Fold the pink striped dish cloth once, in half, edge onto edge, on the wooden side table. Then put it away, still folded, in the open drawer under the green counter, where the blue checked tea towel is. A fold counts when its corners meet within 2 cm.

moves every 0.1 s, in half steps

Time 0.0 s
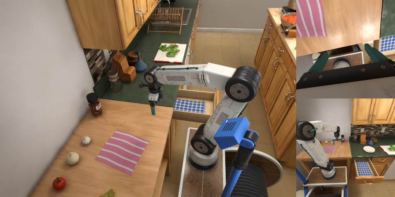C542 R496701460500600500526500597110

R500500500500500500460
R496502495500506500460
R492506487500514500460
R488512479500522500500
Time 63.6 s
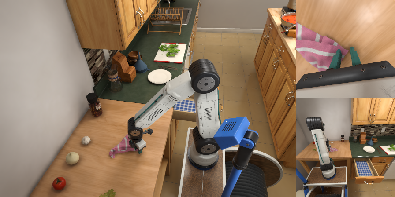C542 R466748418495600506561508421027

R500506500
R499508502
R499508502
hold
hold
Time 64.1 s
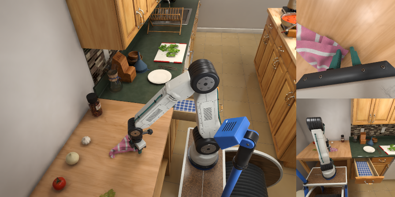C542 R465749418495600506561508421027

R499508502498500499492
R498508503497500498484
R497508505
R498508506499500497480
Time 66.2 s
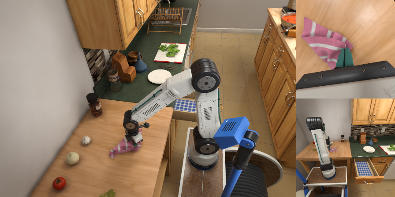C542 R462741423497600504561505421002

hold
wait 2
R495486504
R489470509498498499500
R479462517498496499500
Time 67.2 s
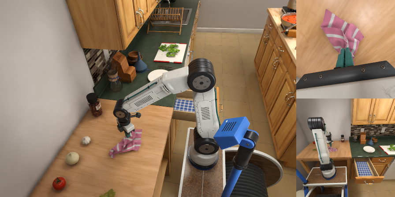C542 R450729432498600502563503422002

R434480554498498499500
R429488558498496499500
R425496560
R425504560500498500500
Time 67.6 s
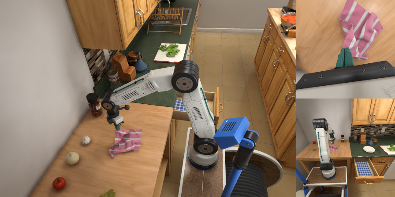C542 R434727445499600501565501424002

R429512558500498500500
R435520552500498500500
R442526550500498500500
R450530541
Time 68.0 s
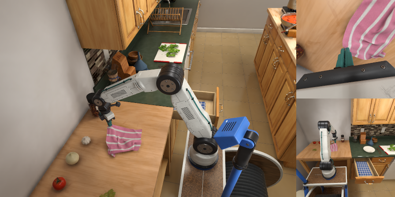C542 R419732457500600500566500425002

R457534534
R467536526
R478536519
R485534511
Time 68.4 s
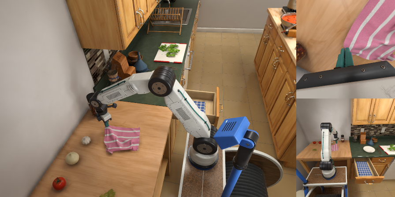C542 R413739462500600500566500425002

R490534508
R494534505
R498530503
R499518502
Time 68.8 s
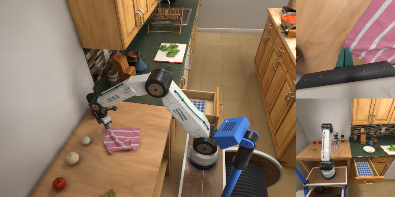C542 R411747463500600500566501425002

hold
hold
R500502500500500500526
R500506500
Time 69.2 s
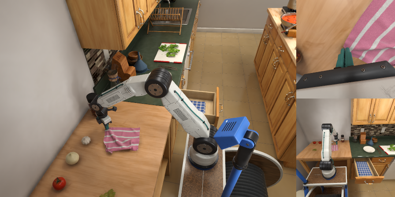C542 R411747463500600501566501425002

hold
hold
R495496507
R488496514
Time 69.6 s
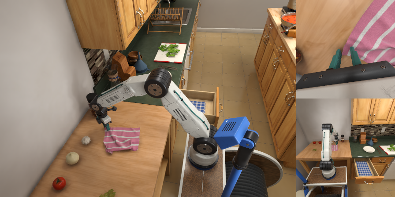C542 R411747464500600501566501425028

R485498519
R483502517
R488506514
R490506510
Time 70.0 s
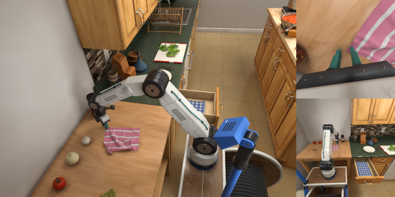C542 R408748467500600500566501425028

R494508505
R496508502
R499504502
R500504500
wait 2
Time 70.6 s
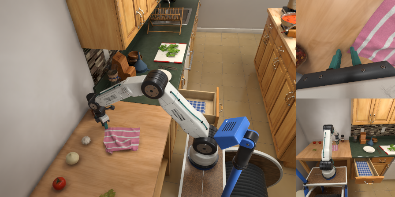C542 R407749468500600500566500425028

R500478500
R502452494500498500496
R509438470500484500500
R516442441500466500500
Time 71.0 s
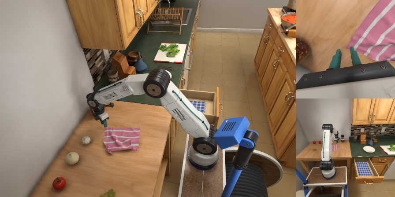C542 R408740465500600500570500428024

R523458417500454500500
R528478403500446500500
R530486397500444500500
R531486395498444499500
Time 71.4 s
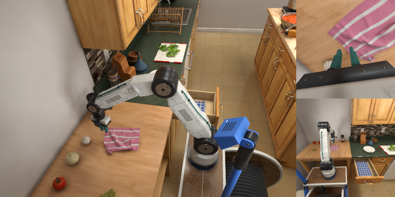C542 R414734445499600501592501461024

R529486394499442497500
R528486396498442499500
R528488400498446499500
R526488409498450499500
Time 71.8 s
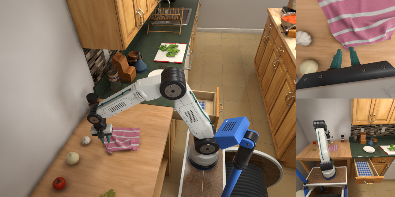C542 R420731422500600500600500504024

R521490427498460499500
R514494451500474500500
R505496475500486500500
hold
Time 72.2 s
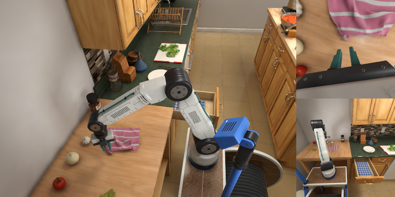C542 R424729410500600501597500526024

hold
hold
R502508501502486497500
R502516504505468493500
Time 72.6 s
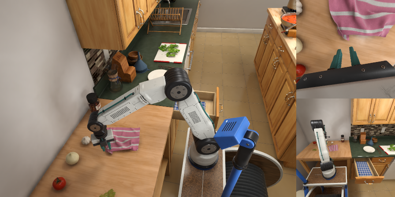C542 R424730410501600501595499531024

R504524505508450488500
R505526506510438485500
R504530508510432485500
R504530508509434487500
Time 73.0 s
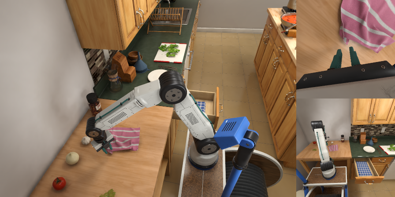C542 R425736411508599510572487569024

R503526507510448490500
R503522507507464493500
R504524505503482495500
R504528505501494498500
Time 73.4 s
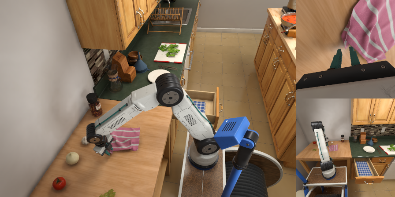C542 R425741413511598518548479585024

R502530504
R502526504
R502516504
hold
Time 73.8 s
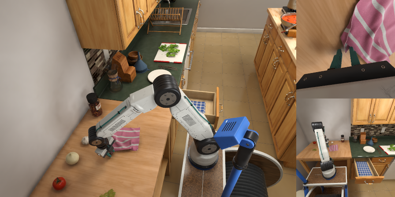C542 R426747414510598518547479586024

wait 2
R500500500500500500489
R502502501500500500483
hold
R502502501500500500476
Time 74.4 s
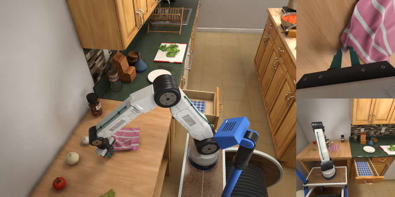C542 R426747414510598518547479586022

R501502503
R501502503
R502502501
hold
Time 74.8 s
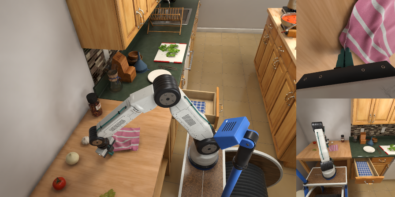C542 R426748414510598518547479586002

hold
R500498500
R497484493
R492466487
R488448479
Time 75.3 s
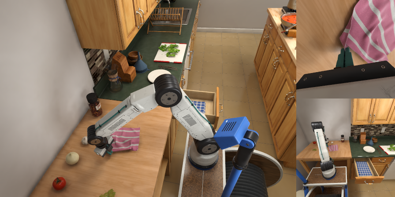C542 R425742412510598518547479586002

R484438474
R478436472
R475440473
R473442472
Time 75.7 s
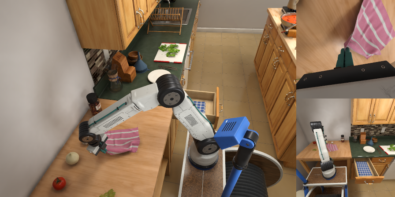C542 R420728406510598518547479586002

R472446474
R476458479
R484470484
R493484493
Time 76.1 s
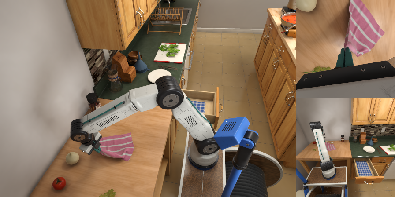C542 R416720402510598518547479586002

hold
hold
hold
R500500500
hold
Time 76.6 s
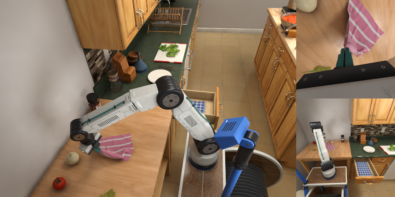C542 R416720402510598518547479586002

hold
R490512486500502500500
R480524472500504500500
R474534460500506500500
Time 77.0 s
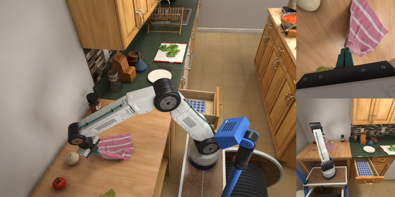C542 R413723398511598518549479585002

R470538455499506502500
R468542451500506500500
R469542454500506500500
R474544460499504502500
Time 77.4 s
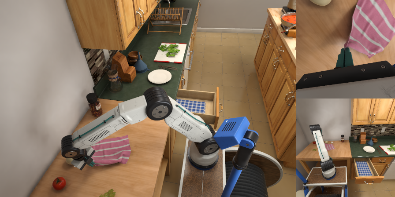C542 R406733387512598518553479582002

R479544471499504502500
R486544481
R492546487
R497540493
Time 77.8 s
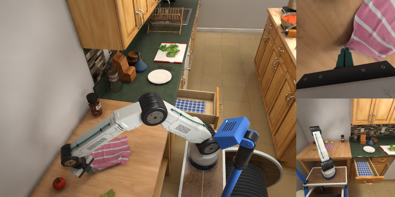C542 R403743383512598517554479582002

R498534496
R500518500
hold
hold
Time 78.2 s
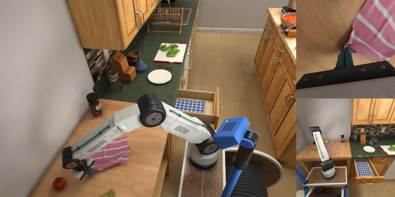C542 R403746383511598517554480582002

hold
R496502495497500505524
R494504491493500507500
R494502491486500510500
R492502490482500512500
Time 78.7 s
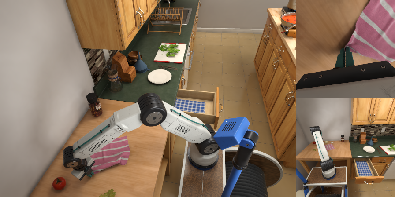C542 R402747381507599511555487583019

R489500488483500510500
R486504485484498509500
R486506485491500506500
R489506488
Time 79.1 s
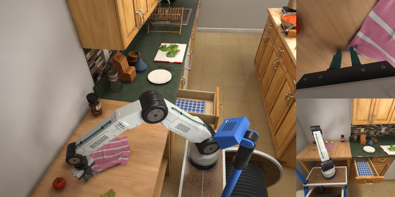C542 R399748378500600501555499584026

R491506492
R493504495
R497504498
hold
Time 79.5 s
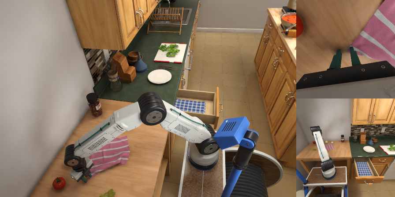C542 R398749377500600501555499584026

hold
R500482500
R503460502499500502534
R510440517499506502500
R519438535500514500500
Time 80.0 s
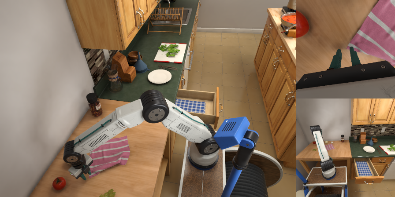C542 R399741378499600500557500582026

R532460559500526500500
R544488577500534500500
R548500586498538499500
R549500585498538499500
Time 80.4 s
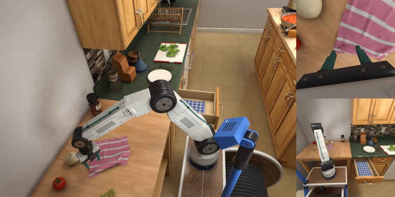C542 R407736394499600499575501567060

R549502585501536498500
R549502585501536498500
R548502586500536500500
R547502583500536500500
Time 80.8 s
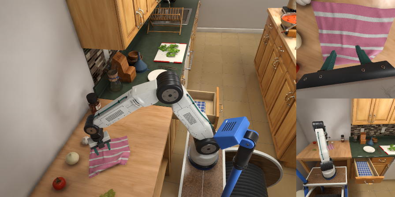C542 R418737414499600499590501543060

R541510574501536498500
R536518564501532498500
R524530543502518501500
R512542521502506501500
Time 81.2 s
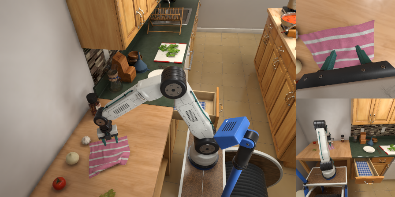C542 R426741427499600499598501522060

R504544508
R501534503
R500518500
hold
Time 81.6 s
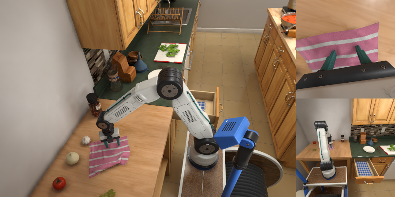C542 R426748429499600500598501521060

hold
hold
R500502500
R500504500
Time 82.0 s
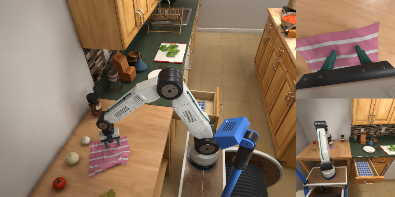C542 R426748429499600500598501521060

R500506500
R500506500
R500508500
hold
hold
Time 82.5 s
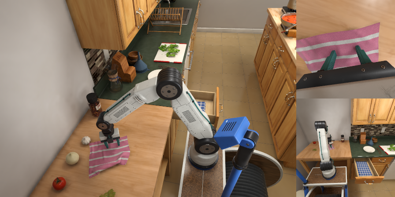C542 R426749429500600500598500521060

hold
R505508503500502500500
R513508509500506500500
R527508521500508500500
R537508531500510500500
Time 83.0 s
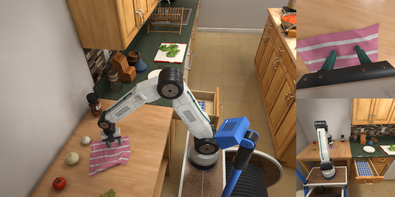C542 R429749431500600500598500518060

R546508539500514500500
R554508545500518500500
R558508547500518500500
R556508546500516500500
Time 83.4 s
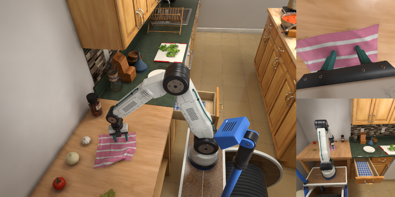C542 R439749440500600500600500506060

R549510541500516500500
R542510534500514500500
R532510524500508500500
R520510516500504500500
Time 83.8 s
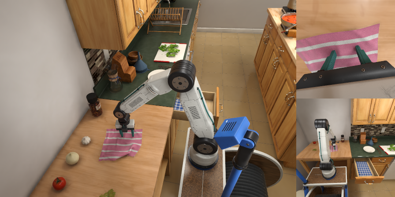C542 R448749447500600499600500496059

R512510508
hold
hold
hold
R502484501
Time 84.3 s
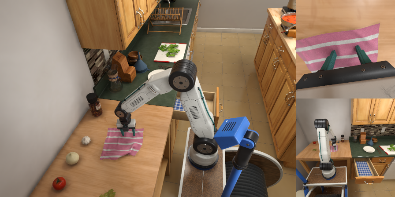C542 R449749448500600499600500495060

R504462498500496500490
R507450483502474501467
R511454464500446500500
R516470448500422500500
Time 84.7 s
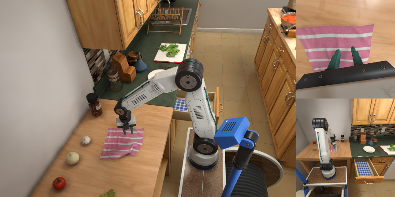C542 R451740444500600500599500517027

R519486440500406500500
R520494436500400500500
R521496434500400500500
R521496434500400500500
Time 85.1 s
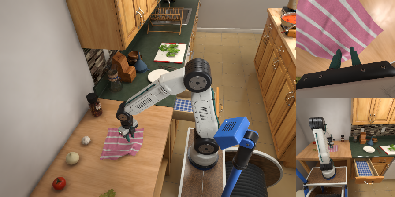C542 R455738430500600500561500579027

R520494436500400500500
R521496437501404498500
R520496443500410500500
R513498456498430499500
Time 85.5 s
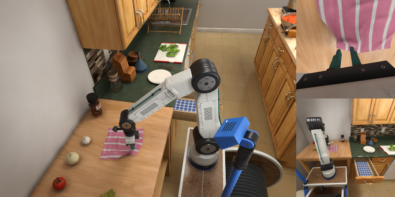C542 R460737416500600501491499600027

R509498470498454499500
R506500485500476500500
hold
R500500500
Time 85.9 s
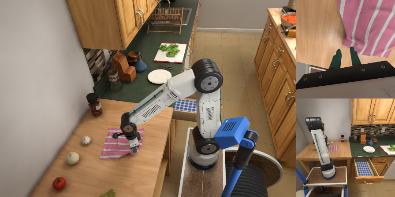C542 R461736412500600501469499595027

hold
R500502500500500500500
R498512496504496501500
R495524494508490503500
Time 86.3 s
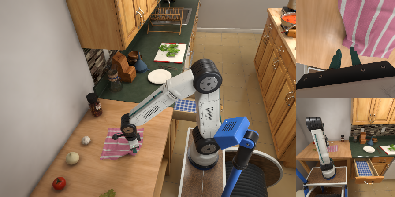C542 R461738412499600503467497594027

R495532494508490503500
R496534495506494502500
R498532496504496501500
R498528499
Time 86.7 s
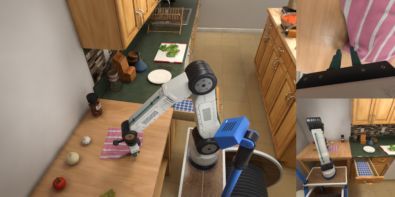C542 R460746411498600507462493592027

R500518500
hold
hold
hold
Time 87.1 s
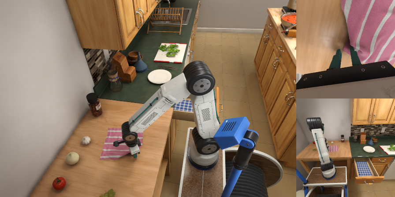C542 R460747411498600507462493592027

R500500500
R500502500
R500506500
R500506500
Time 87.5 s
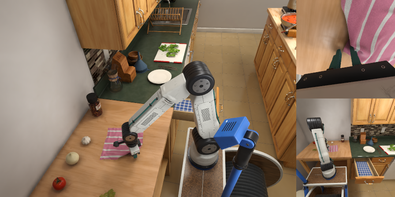C542 R460748411498600507462493592027

R500506500
R500506500
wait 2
R499502502500500500492
R499502504500502500484
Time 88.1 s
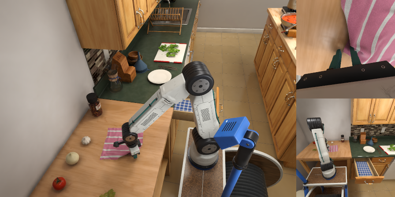C542 R460749411498600507462493592027

R498502506497502501500
R498504506497500501489
R497504508
R497504508500500500495
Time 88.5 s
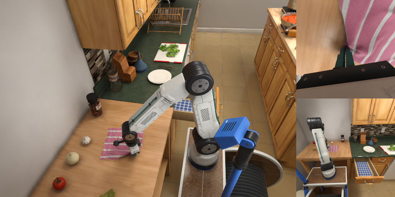C542 R460749412497600505463494593005

R497504508
R498504506
R498504506
hold
